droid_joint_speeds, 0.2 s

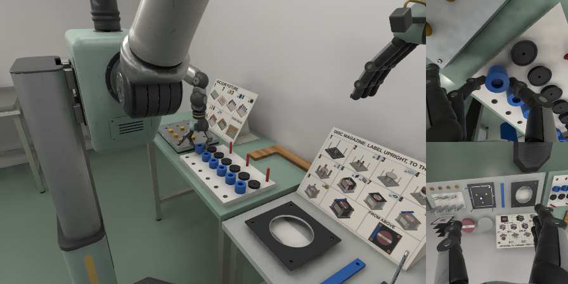R joints -3 145 -3 88 -84 55 2, 403 -538 499, 0 0 -100, 0 100 0, 126, tips 0 -75 145, 23 74 147, 0 74 147, -23 74 147. L joints 89 52 -115 114 -66 -11 -75, 435 269 45, 0 0 -100, 71 -70 0, 37, tips 0 29 144, 23 -98 133, 0 -26 146, -23 -98 133. Torso joints 847. Base. Camera -68 -729 622, 45 77 -45, 87 -50 1

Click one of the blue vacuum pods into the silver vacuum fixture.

[0.00, 0.00, 0.00, 0.00, 0.00, 0.00, 0.00, 0.00, 0.000, 0.000, 0.000, 0.000, 0.000, 0.000, 0.000, 0.000, 0.000, 0.000, 0.000, 0.000, 0.25, 0.23, 0.10, 0.13, -0.25, 0.21, -0.07, 0.83, 0.000, -0.007, 0.004, 0.000, 0.019, 0.016, 0.000, 0.000, 0.000, 0.000, 0.020, 0.017, 0.000, 0.000, 0.000, 0.00]
